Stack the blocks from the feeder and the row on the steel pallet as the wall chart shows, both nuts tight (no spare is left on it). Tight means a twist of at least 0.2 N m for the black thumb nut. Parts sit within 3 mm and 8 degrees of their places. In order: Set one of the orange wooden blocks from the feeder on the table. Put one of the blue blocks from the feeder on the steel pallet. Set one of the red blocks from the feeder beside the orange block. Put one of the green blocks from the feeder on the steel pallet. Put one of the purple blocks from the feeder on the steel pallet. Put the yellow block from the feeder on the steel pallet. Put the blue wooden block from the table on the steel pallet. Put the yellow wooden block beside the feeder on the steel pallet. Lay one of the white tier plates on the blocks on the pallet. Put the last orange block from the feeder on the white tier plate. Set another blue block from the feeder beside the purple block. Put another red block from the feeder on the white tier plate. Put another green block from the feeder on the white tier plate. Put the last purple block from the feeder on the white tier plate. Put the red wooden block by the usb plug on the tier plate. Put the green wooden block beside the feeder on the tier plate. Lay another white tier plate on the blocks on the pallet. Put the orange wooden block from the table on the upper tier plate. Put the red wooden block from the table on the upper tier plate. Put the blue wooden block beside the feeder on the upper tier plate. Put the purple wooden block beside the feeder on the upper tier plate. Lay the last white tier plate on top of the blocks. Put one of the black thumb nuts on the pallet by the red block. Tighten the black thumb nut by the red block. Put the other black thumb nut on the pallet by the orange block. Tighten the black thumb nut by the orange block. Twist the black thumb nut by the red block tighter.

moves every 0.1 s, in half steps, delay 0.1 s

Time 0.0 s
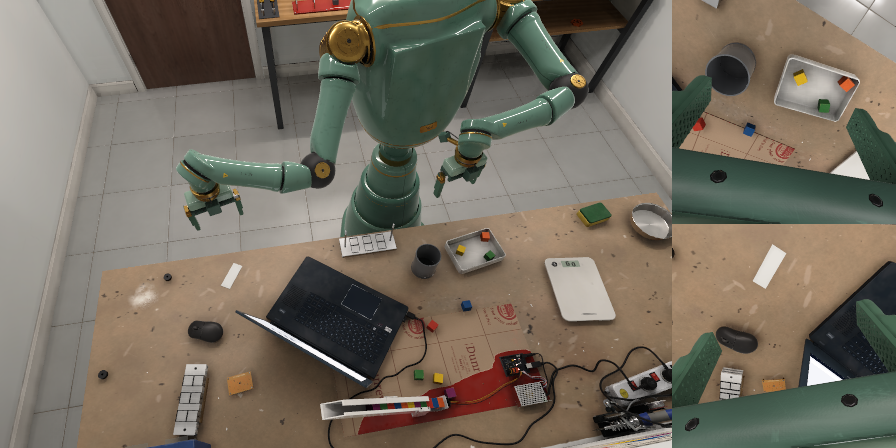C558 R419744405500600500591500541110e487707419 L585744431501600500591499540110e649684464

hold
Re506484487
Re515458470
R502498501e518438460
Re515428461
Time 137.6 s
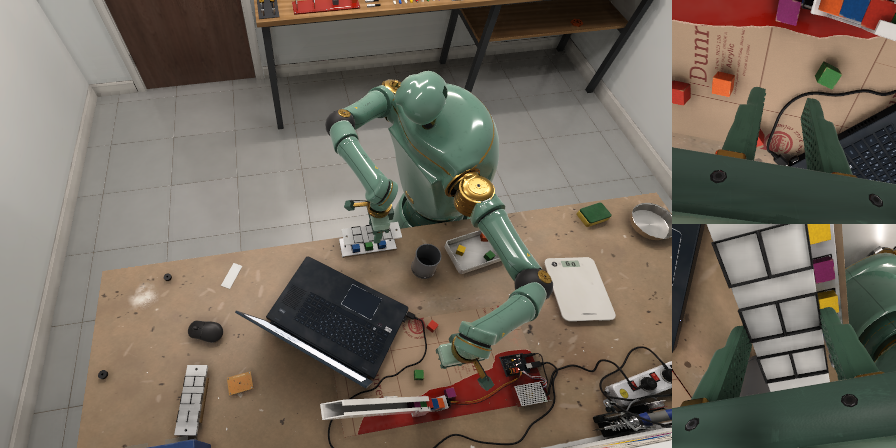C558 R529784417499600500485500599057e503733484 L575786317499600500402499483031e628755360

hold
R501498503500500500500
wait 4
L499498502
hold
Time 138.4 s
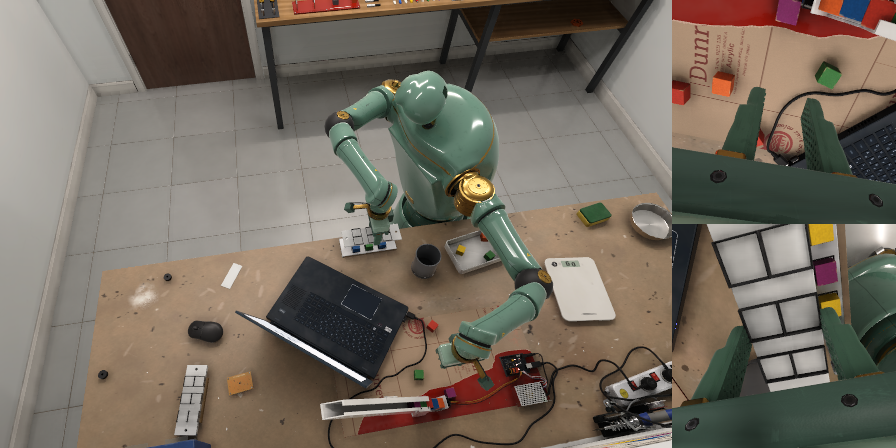C558 R529786417499600500485500599057e502734484 L575786317499600500402499483031e628755360

hold
hold
R499504524
R499510547500498500500
R499510551
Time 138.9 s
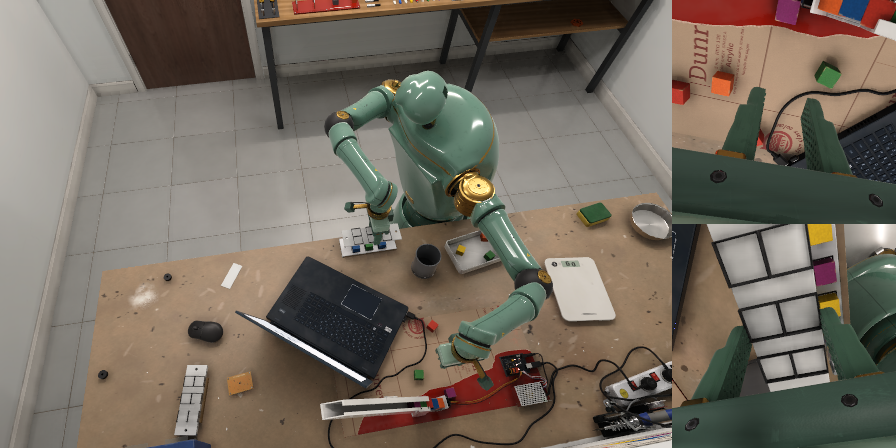C558 R529786419499600500485500599057e501735485 L575786317499600500402499483031e628755359

R500506540
R502504523
hold
hold
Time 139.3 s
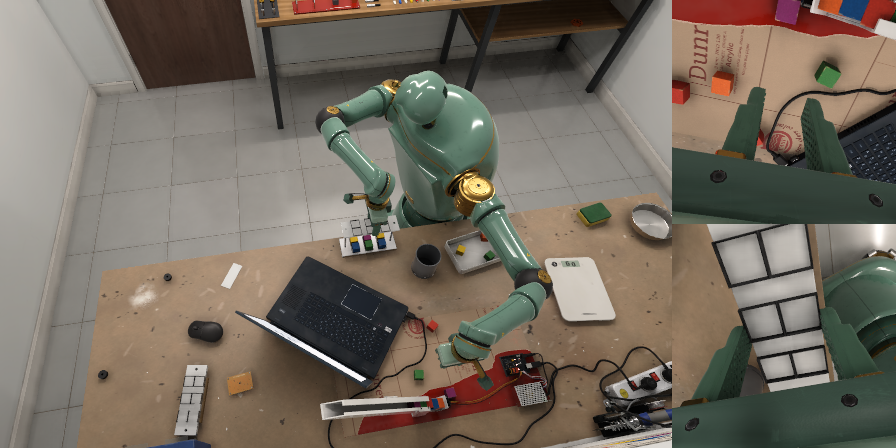C558 R529788427499600499484500599057e495735491 L574786317499600500402499483031e628755359

hold
R502500501
R500504500
R500506500
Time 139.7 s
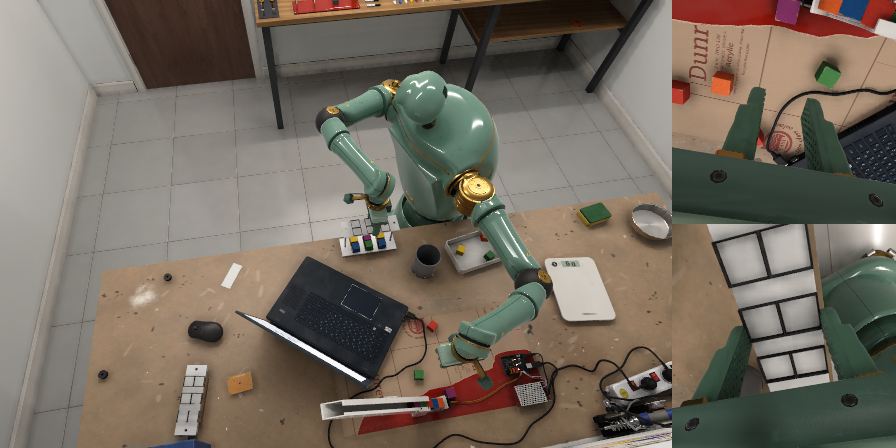C558 R529789427499600500484500599057e495736491 L574786317499600500402499483031e628755359

R501506503
R501504503500498500500
R501504503500496500500
hold
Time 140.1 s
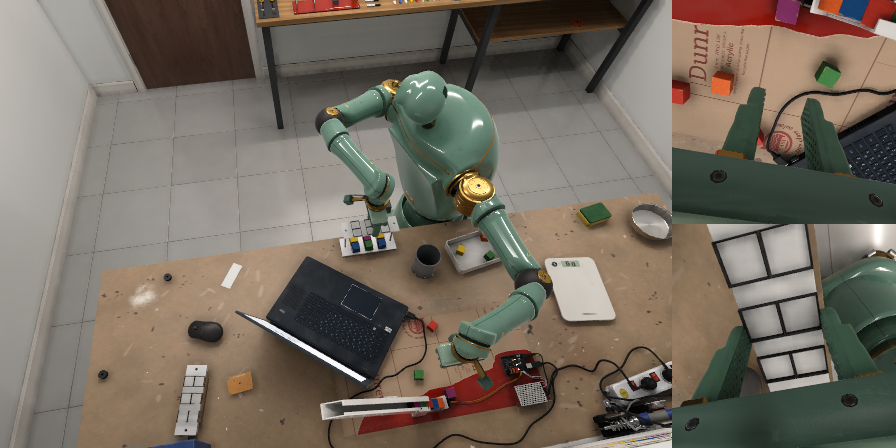C558 R529790427499600500483500599057e494736491 L574786317499600500402499483031e628755359

R501502503
R501502503500502500500
R501504503500506500500
hold
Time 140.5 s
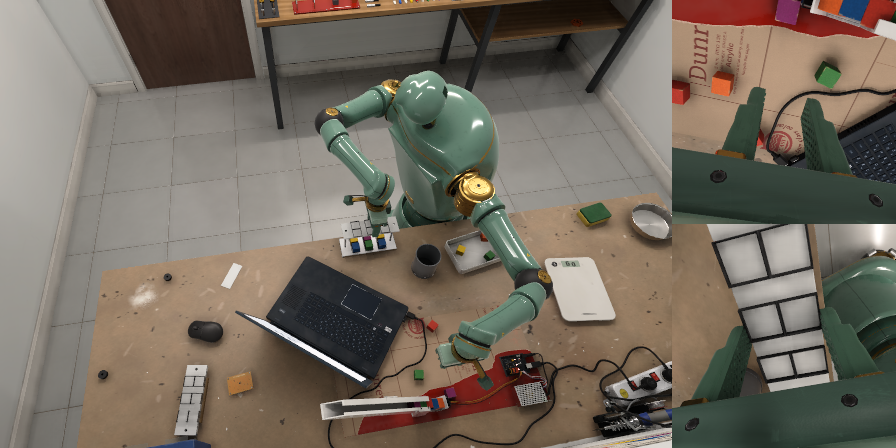C558 R529791428500600500484500599057e494737491 L574786317499600500402499483031e628755359

R502500501
R501500503500500500500
R501500503500498500500
hold
hold
